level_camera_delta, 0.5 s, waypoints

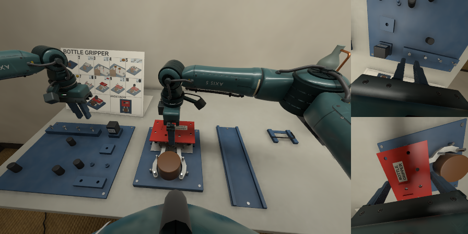R -8 368 343, 0 100 0, -8 0 -100, 104. L -349 344 393, 0 100 0, -100 0 8, 22. Base. Head 0 42. Camera 1281, 0 67 74, 100 0 0

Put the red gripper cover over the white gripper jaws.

R497515500500500500476 L500500500 B500500500 E499500
